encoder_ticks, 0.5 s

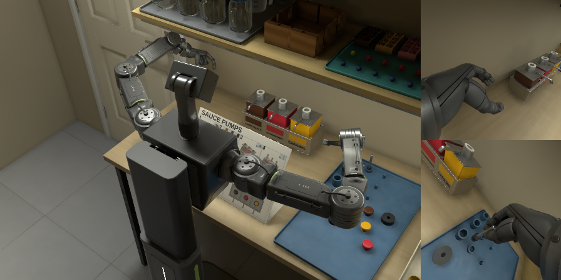R joints 98 87 -97 116 80 -55 17, 476 -363 174, 0 -1 -100, 97 26 0, 0, tips 12 33 105, 20 47 106, 5 41 105, -8 36 48, -18 34 44. L joints 99 65 -98 67 139 -63 -11, 580 358 244, -16 -62 -77, -97 26 0, 49, tips 13 -8 104, 20 -70 106, 5 -70 106, -8 -34 55, -18 -33 50. Torso joints 734. Base. Camera -767 -805 1391, 56 50 -66, 62 -78 -6
3164,3041,947,3372,2959,1420,2246,0,12,33,105,20,47,106,5,41,105,-8,36,48,-18,34,44,3171,2792,933,2805,3634,1329,1922,49,13,-8,104,20,-70,106,5,-70,106,-8,-34,55,-18,-33,50,734,0,0,2048

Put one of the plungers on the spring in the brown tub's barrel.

3234,2876,941,3378,2983,1372,2324,0,15,40,102,18,40,103,5,39,104,-8,35,49,-18,35,44,3168,2793,933,2807,3635,1332,1920,49,13,-8,105,20,-70,106,5,-70,105,-8,-34,55,-18,-32,50,736,0,0,2048
